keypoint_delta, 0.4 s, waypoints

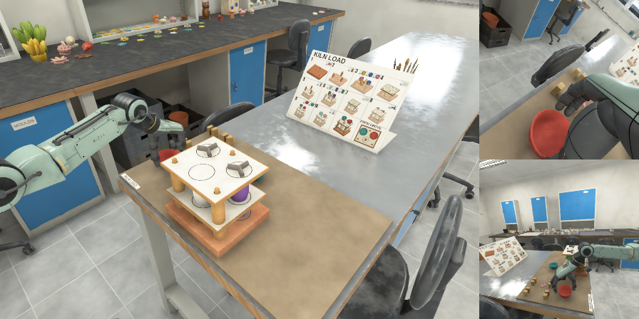R -242 586 820, 0 100 0, 50 0 87, 85, tips 20 4 149, 30 108 150, 8 109 150, -13 49 79. Base. Camera 645, 0 60 80, 100 0 0

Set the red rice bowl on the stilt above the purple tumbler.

R500510500507500511495499489t499503500i500490500m500492500r500500500 B500500500
